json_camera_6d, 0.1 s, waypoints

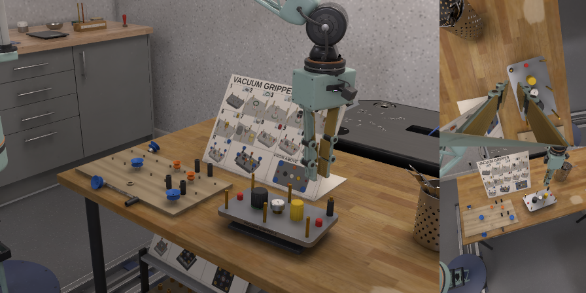R 234 52 1188, 1 93 37, -87 19 -45, 26. Base. Camera 650, 0 -93 -37
{"arm": {"position": [0.234, 0.052, 1.188], "rotation": [0.493, 0.320, -0.809, -0.870, 0.193, -0.454], "gripper": 0.026}, "base": [0.000, 0.000, 0.000]}

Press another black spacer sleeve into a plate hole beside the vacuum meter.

{"arm": {"position": [0.199, 0.034, 1.221], "rotation": [0.486, 0.329, -0.810, -0.874, 0.182, -0.451], "gripper": 0.026}, "base": [0.000, 0.000, 0.000]}
